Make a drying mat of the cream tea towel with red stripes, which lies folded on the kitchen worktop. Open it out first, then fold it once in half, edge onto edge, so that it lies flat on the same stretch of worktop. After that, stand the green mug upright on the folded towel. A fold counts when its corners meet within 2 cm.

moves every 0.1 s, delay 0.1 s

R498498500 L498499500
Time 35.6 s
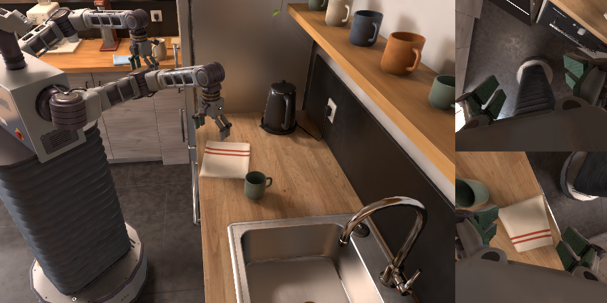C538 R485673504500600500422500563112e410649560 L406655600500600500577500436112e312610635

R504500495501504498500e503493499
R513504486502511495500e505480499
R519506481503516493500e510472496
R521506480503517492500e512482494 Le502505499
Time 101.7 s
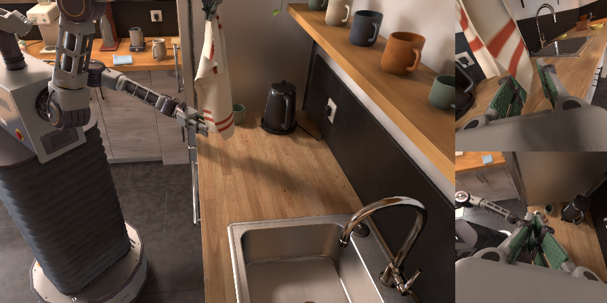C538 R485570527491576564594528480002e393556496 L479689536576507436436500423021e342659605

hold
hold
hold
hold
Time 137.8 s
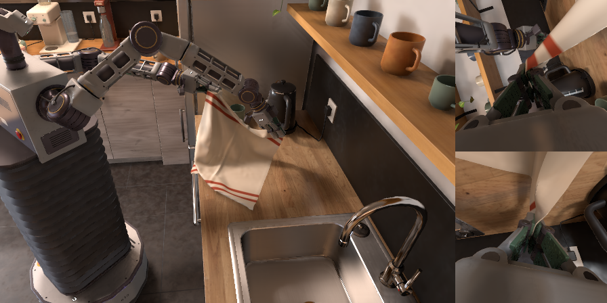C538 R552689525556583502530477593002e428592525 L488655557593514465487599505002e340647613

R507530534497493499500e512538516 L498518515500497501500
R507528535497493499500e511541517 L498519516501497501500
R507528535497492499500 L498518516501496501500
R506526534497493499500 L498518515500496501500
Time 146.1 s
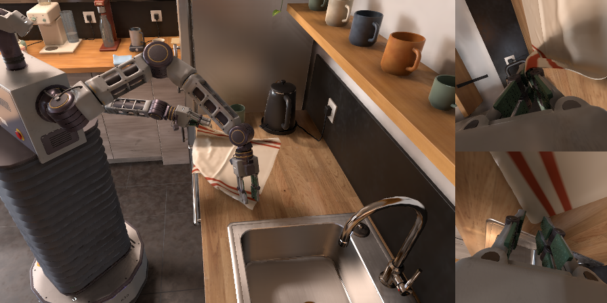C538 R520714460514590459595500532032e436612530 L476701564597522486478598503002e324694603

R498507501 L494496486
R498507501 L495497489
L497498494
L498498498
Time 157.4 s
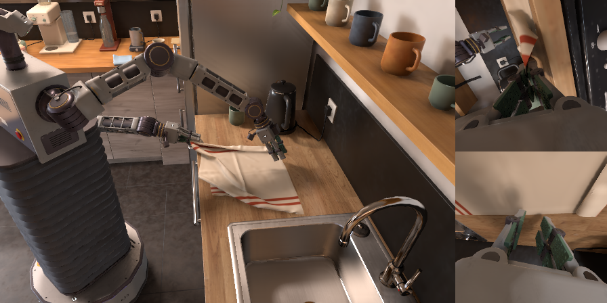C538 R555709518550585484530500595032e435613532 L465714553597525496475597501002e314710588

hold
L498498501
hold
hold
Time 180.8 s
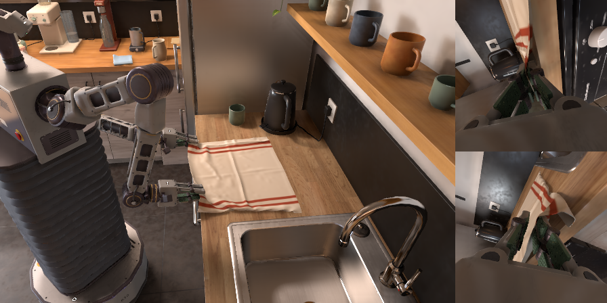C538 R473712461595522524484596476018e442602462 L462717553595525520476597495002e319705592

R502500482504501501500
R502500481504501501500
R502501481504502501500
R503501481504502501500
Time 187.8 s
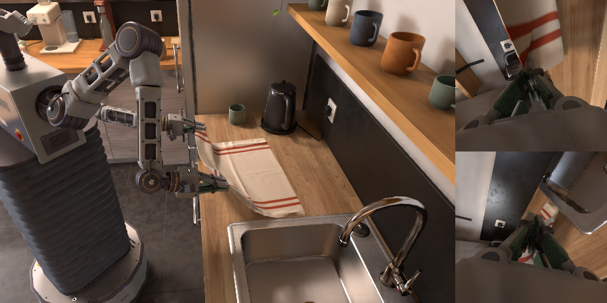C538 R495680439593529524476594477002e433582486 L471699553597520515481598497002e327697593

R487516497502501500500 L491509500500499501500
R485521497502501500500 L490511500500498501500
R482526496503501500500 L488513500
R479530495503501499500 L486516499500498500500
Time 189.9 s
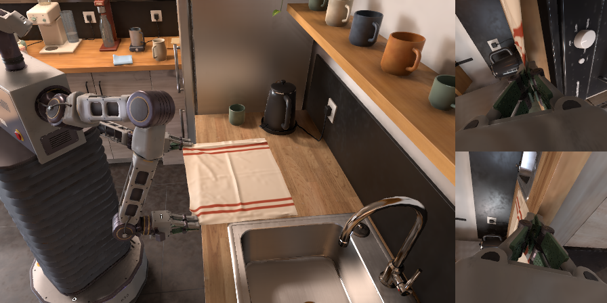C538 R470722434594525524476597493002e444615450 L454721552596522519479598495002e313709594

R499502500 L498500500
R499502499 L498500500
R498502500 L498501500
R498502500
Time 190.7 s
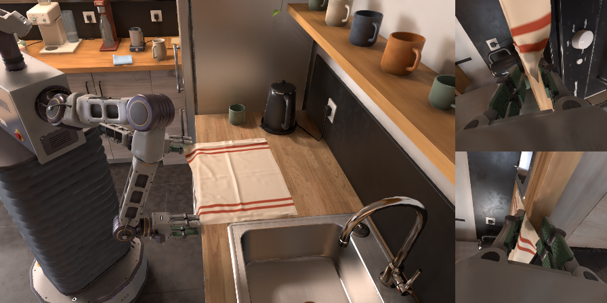C538 R470725434594525523476597494034e443617448 L454723553596522520479598495034e313709593

hold
hold
hold
hold
hold
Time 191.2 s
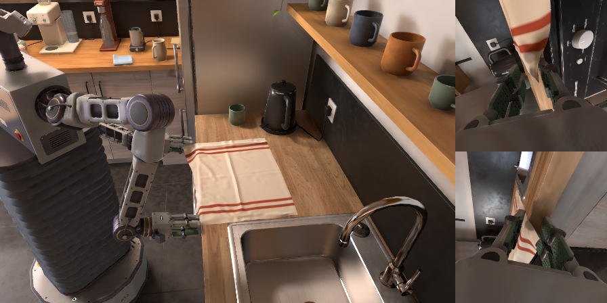C538 R470725434594525523476597494034e443617448 L454723553596522520479598495034e313709593

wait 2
R492498495500500500540 L498499499500500500466
R484496491500500500540
R479489491499499501540
R480479494497499502540 L499497500
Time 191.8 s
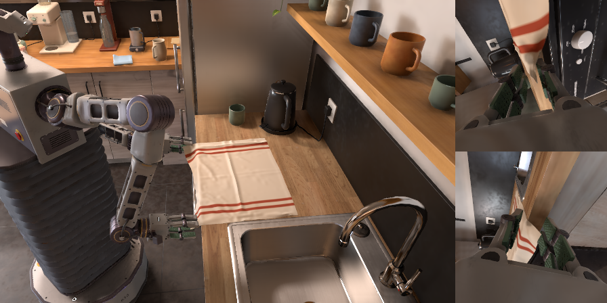C538 R467724432594525523475597494050e443618448 L454723552595522520479598495021e313709593

R487469501495499504531e499472520
R496463508494498505500e498461531
R503462512493497505500
R508468515491497505500
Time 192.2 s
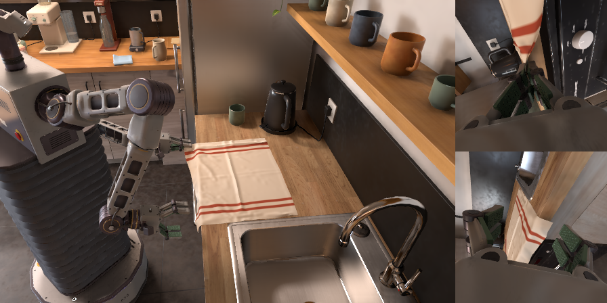C538 R462712432592532523470594487100e443607457 L454722552595522520479598495002e313709593

R512473518491497506500
R515476521491496506500 L499496500
R521480525490495506500 L500490502
R527485529490494506500 L501484504
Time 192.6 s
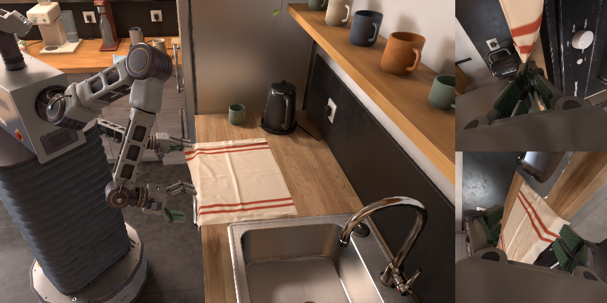C538 R467701440587544523463589473100e440592478 L455722552595522520479598495002e313709593

R530487532489494506500 L504483506500501500500
R531487533488494507500 L508486507500501501500
R533486534488494507500 L512491507500501501500
R535486535487494507500e472492550 L515497506500502502500
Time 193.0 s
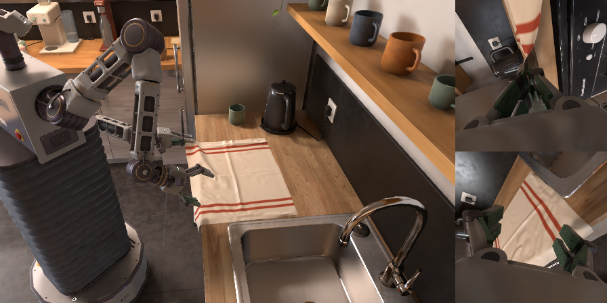C538 R481695454580556522457578455100e431583502 L457716555596522519478597495002e315707595

R535487536487493508500e472495545 L517500506499502502500
R535486537487493508500e474499540 L517501507499502502500
R535489536487493508500e480504534 L517501506500502502500
R535494535487493507500e489509527 L517501507500502502500
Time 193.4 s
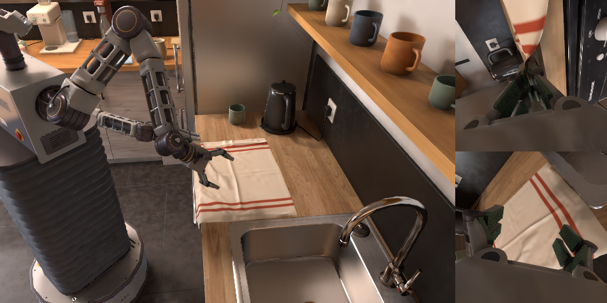C538 R497690470570569518454563437100e419580522 L465717558595525517475597495002e320703595

R533500531487490506500e499513519 L511500505
R530505527488487505500e507517513 L503498502500501501500
R527510524489486504500e512521510
R526514523489486504500e514524509 L498498499
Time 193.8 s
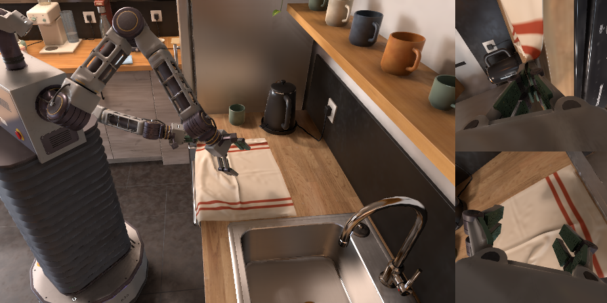C538 R512691484561579513460544420100e417585531 L470717560595527515473596496002e324699594

R526515523489485505500
R527515523489485505500
R527515523489486504500
R527516523489486504500
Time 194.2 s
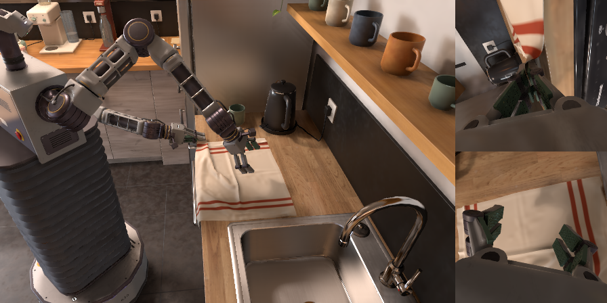C538 R524698494551585512477527407100e423596535 L470717560595528514473596496002e324700595

R527516523489486504500
R526515523489486504500
R525516522490486504500
R524518520491487504500
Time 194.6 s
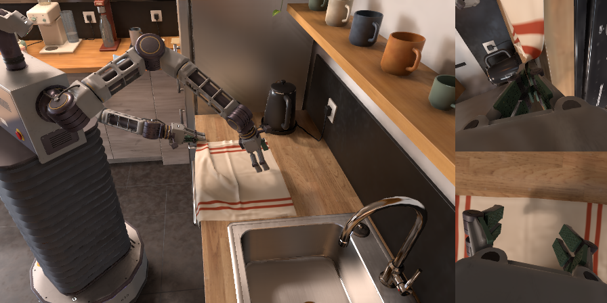C538 R537706505543590507496509401100e429610539 L470717560595528514473596496002e324700595

R519520515493491502500
R511521509497496500500
R505518505
R502514502
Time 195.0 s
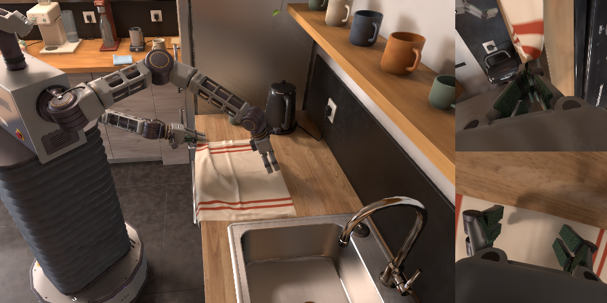C538 R546716511538593503510499400100e434623538 L470718560595528514473596496002e324700595

R501508501
hold
hold
R498499500
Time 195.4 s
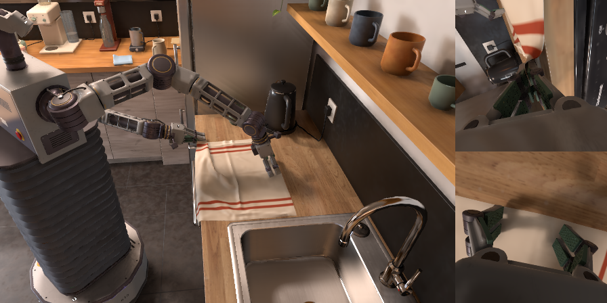C538 R547721512538592503510500400100e435626537 L470717560595528514473596496002e324700595

hold
hold
R498499500
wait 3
R498500500
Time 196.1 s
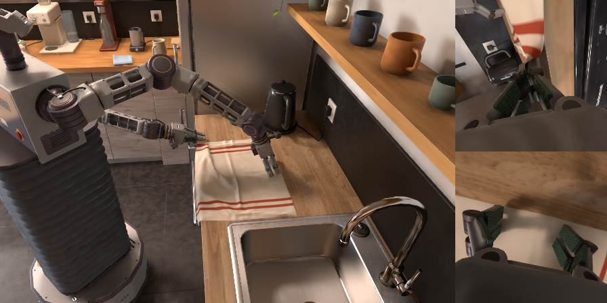C538 R547721512539592504510500400101e435626537 L470717560595528514473596496002e324700595

R498501500
hold
R499501500
hold
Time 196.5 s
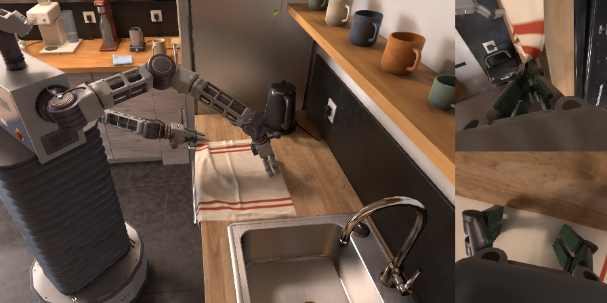C538 R547721512539592504510500400101e435626537 L470717560595528514473596496002e324700595

R499501500500500500497
R499501500500500500496
R498502500
hold
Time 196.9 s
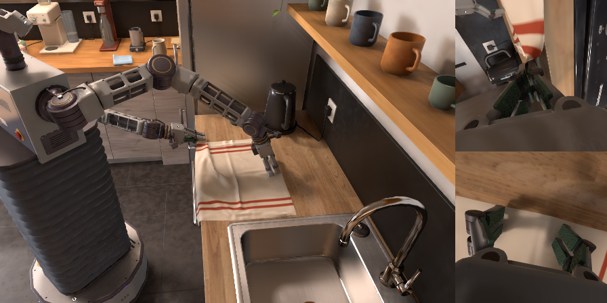C538 R547721512538592504510500400098e436627537 L470717560595528514473596496002e324700595

hold
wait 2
R500502500
R504502500500500499500
R509502500
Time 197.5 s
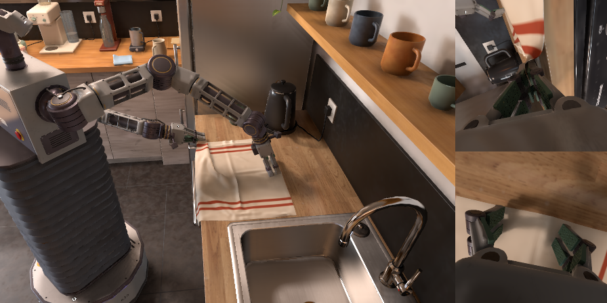C538 R548721513538592504510500400098e436627536 L470717560595528514473596496002e324700595

R510501500500499499500 L500499500
R510499501
R510499501
R510498500
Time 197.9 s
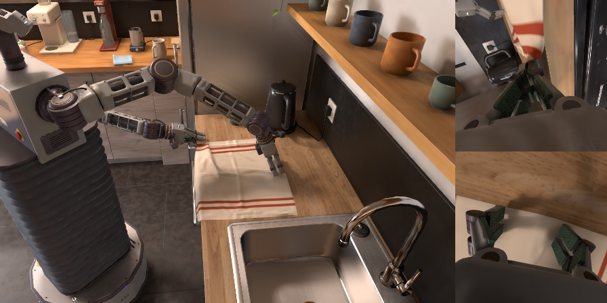C538 R552721513538592504511500401097e438629534 L471718560595528514473596496002e324700594

R510498500
R510497501
R510497501
R510497500500501499503
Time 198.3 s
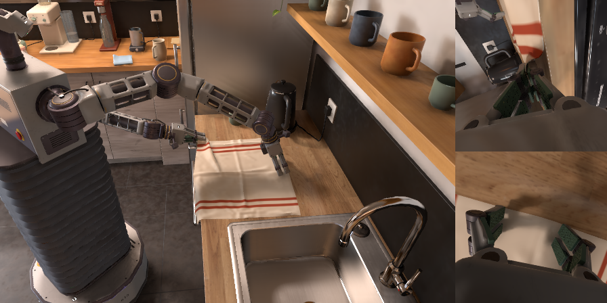C538 R557720514539592504511500401097e440632531 L471718560595528514473596496002e324700594

R510497501
R497497500500500500500
R491498499
hold
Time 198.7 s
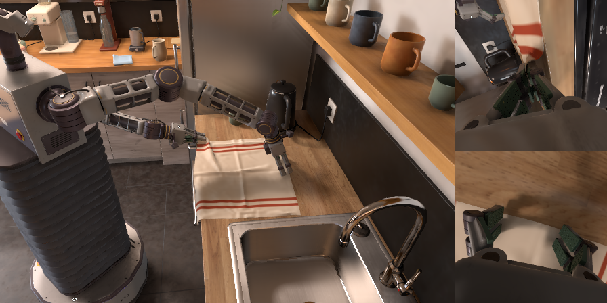C538 R559721514538592504510500401100e442635528 L471718560595528514473596496002e324700595

hold
hold
R499486494500500500460
R498475487500500500460
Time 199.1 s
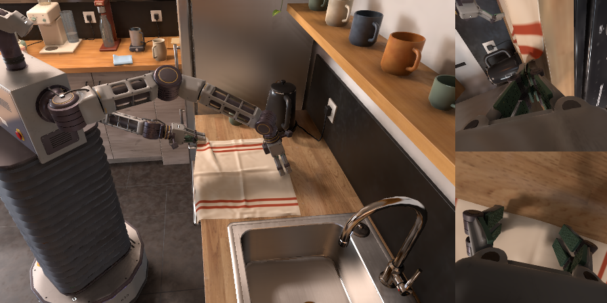C538 R559720514538592504510500401100e441634529 L470718560595528514473596496002e324700595

R498479478500500499460
R497492470500500500465
R497499467
R498500470
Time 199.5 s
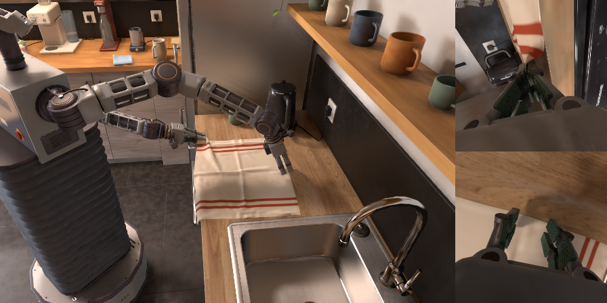C538 R558714503539592504510500401055e442629527 L470717560595528514473596496002e324700595

R498502478
R498504487
R498507494
R498508498
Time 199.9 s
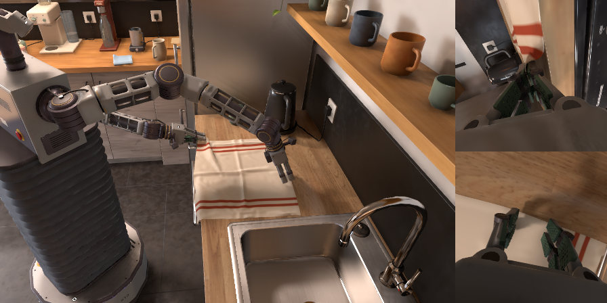C538 R559716495538592504510500401055e445629523 L471718560595528514473596496002e324700595

R498505499
hold
hold
hold
R499501500
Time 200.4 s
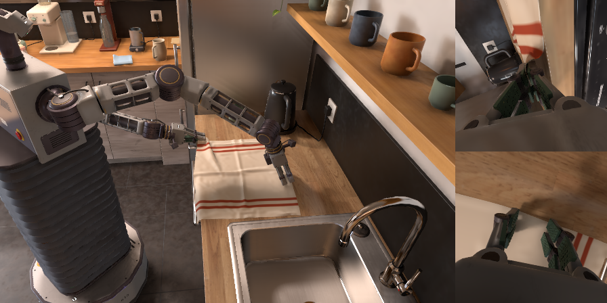C538 R558718494539592504510500401055e445630522 L470717560595528514473596496002e324700595

R503502500
R508502499
R511502499
R512502500
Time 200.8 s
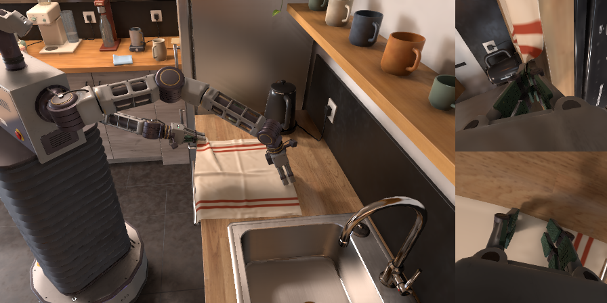C538 R560718495538592504510500401055e446632520 L470717560595527514473596496002e324700594

R512502500
R511502500
R511502500
R510502500
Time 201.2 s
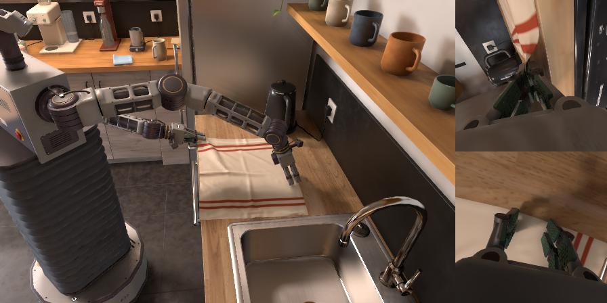C538 R566718495538592504510500401055e449637514 L470717560595528514473596496002e324700594

R506502499
hold
hold
hold
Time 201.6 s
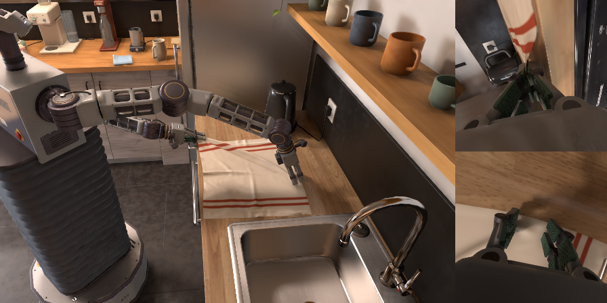C538 R569718495538592504511500401055e450640510 L470717560595528514473596496002e324700594

R494481500500500498510 L501496500500500500515
R488463500 L503494500
R478465503499501499500 L501493500
R468480503
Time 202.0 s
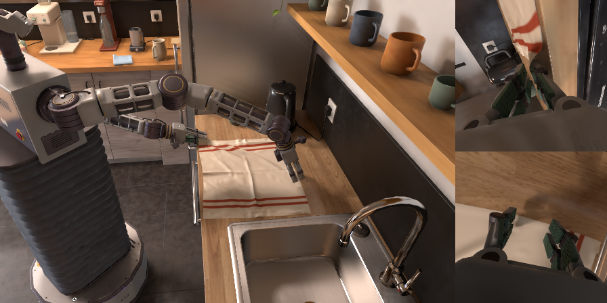C538 R567712495539592505511501401066e448633515 L472717560595528514473596496017e325699594

R462490504499500501500 L496497500
R458495503500500502500 L490499500
R454498504500500503500 L484500499
R450499505 L481501499
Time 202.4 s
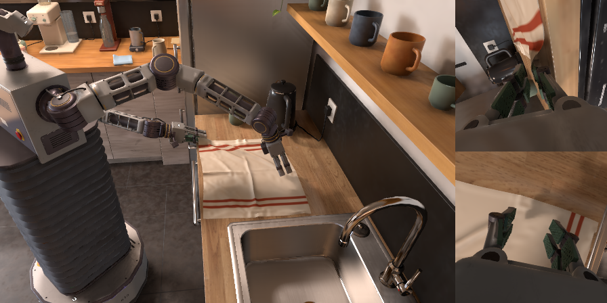C538 R553707496539592504510500401065e440621528 L470716560595528514473596496017e324700595

R447499505499500503500e476479523 L480500498
R446499505 L479501498
R447500506500500503500 L480503496500500499500
R447500505500500503500 L482506494500500498500
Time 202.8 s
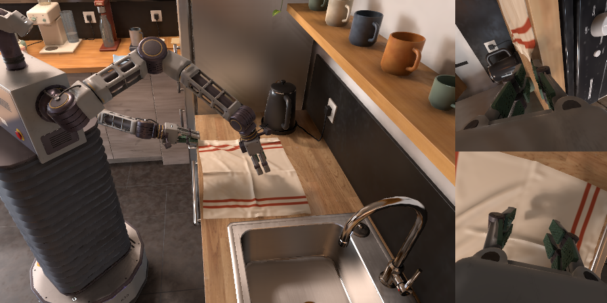C538 R531707498536593503510499401065e428610539 L462717559595527514473596496017e318703598

R447500505500500503500 L483507493501500497500
R447500505500500503500 L483508492501500496500
R447500505500500503500 L484507493500500496500
R446500505500500503500 L490504495
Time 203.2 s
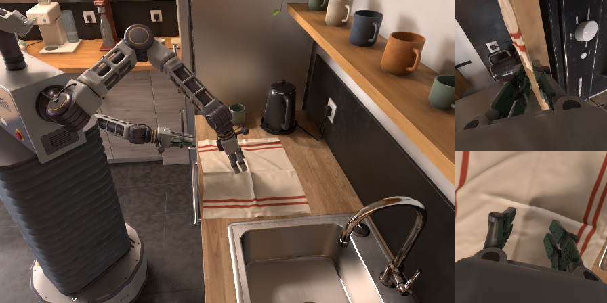C538 R509708501534594503510500401065e416602546 L455720557596524515477597497017e311708598

R449500505e472488511 L496501498
R466500503500500502500e482493506
R487499501e495499502
hold
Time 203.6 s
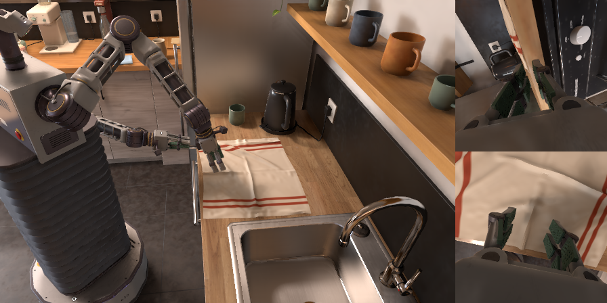C538 R490708503532595503510500401065e404597551 L452722555597522514478598496017e309710597

hold
R498510499 L496499499501501500517
R499519499500500501500 L494499498
R499519500 L494499497500501500500
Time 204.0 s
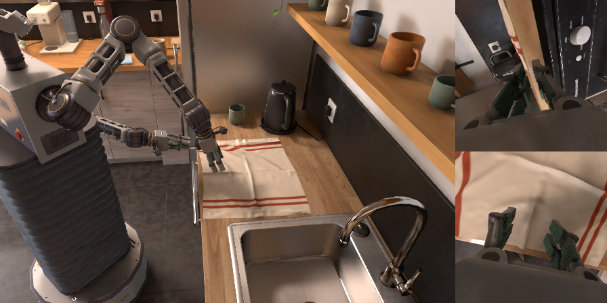C538 R489712503530595503510500401065e407599551 L452722555597522514478598497017e309710598

R500514500 L494499496500502500500
R500510500500500500500 L494499497500502499500
R499509499 L494499497500502499500
L494499496
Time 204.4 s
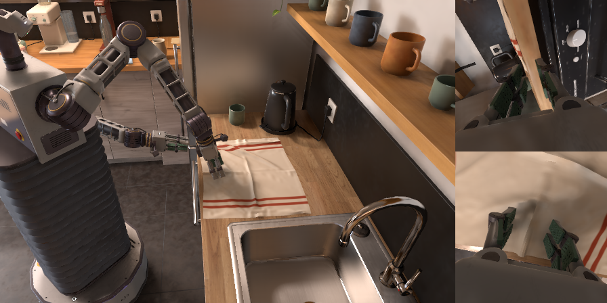C538 R490718503529596503510500400065e410601551 L450723554597522512478598498034e307710599

R498500500 L495499497500501500500
R494500500
R489500499 L498499500
R486500498
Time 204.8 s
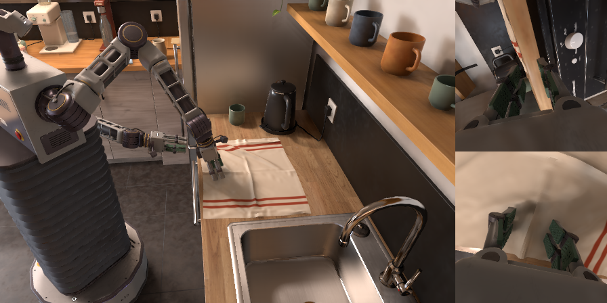C538 R489719502529596503510500400066e410602551 L448723553597522510478598498034e306711599

R485500498
R485500498
R486500499
R486500499
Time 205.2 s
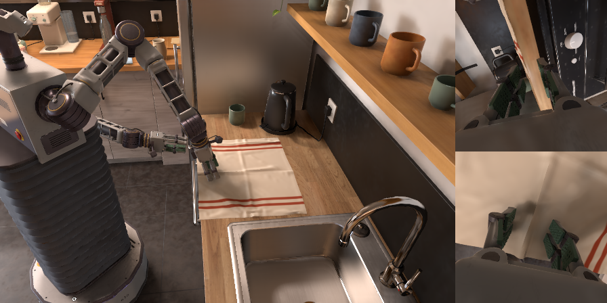C538 R484719502529596503510500400065e407601552 L448723553597522510478598498034e306711599

R487500499
R490500499
Re501499499
hold
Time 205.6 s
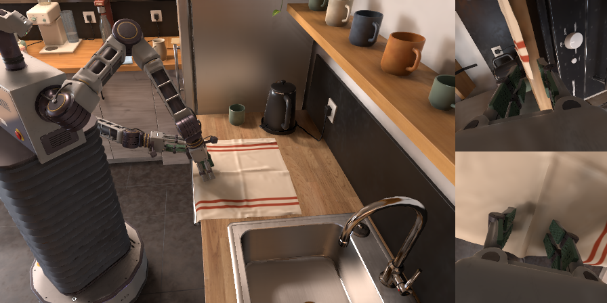C538 R480719501529596503510500400065e405600553 L448723553597522510478598498034e306711599

hold
hold
hold
R497489499502501499500
R496479497505503498500
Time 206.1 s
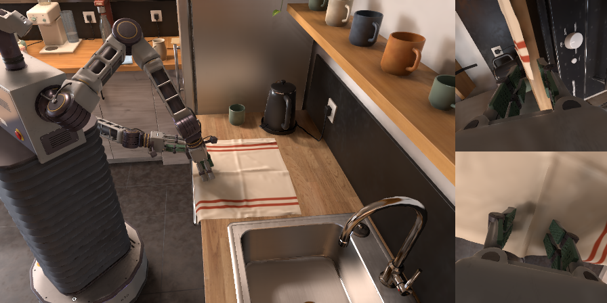C538 R480719501529596503510500400066e405599552 L448723553597522510478598498034e306711599

R495473494507505497500
R494474492508506497500
R494479490508506497500
R494487488508506497500e507486485
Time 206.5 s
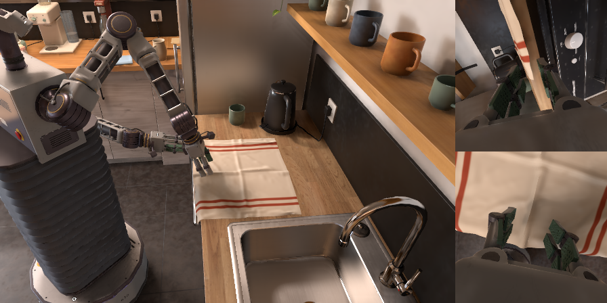C538 R478710499533594509503509400065e403592549 L448723553597522510479598498034e306711599

R493493484509507496500e512488482
R492496482509507496500e516491481
R490497479510508496500
R489496477511509496500
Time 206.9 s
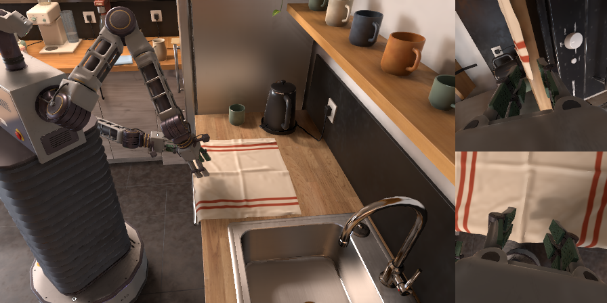C538 R476706492540589519493524403065e409585539 L448723553597522510478598498034e306710599

R488496475512509495500
R488495474513509495500
R488495472513510495500
R488496472513511494500e526496460
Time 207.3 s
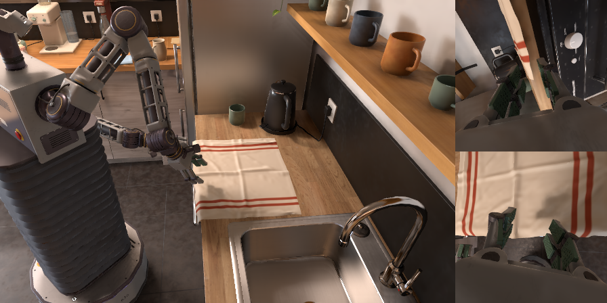C538 R471705482549583528483540410065e417583530 L448723553597522510478598498034e306711599

R487496472514511494500e525497455
R487496471514510495500e525501454
R487497471514510494500
R488500473514511494500
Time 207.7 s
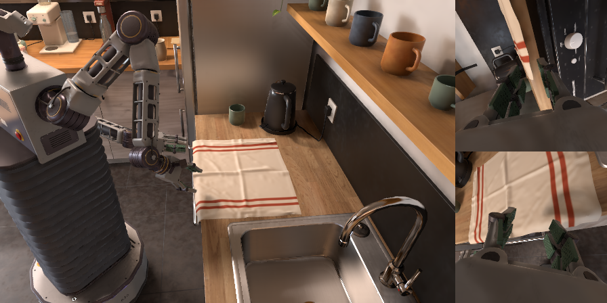C538 R467704469560572535474559423065e427582511 L448723553597522510478598498034e306711599

R489503475514511495500
R491505478513510495500
R492507482513510494500
R492509483513510494500
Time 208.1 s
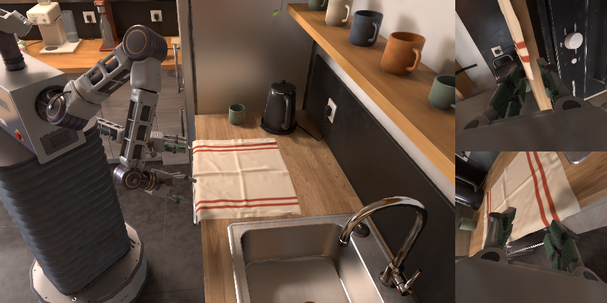C538 R462705458571559538469575442065e437587490 L448723553597522510478598498034e306711599

R492510485512509495500
R493511486511509495500
R494510487510508496500
R495509488510508496500
